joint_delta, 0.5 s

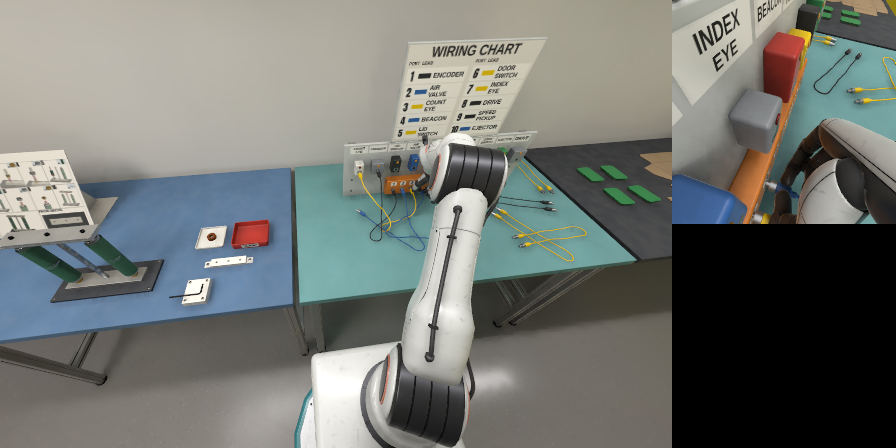R joints 24 45 77 -32 41 85, 764 -323 886, 39 27 -88, -5 -95 -31, 0, tips 25 52 154, 26 81 156, 10 63 90, -14 60 80, -31 59 72. Torso joints 530. Base. Head -8 49. Camera 20 144 1594, 65 -9 -75, -14 -99 0

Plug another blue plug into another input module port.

R497509484499508497501t502515493i503484492m500500500r499502499l500500500 B500500500 E501500
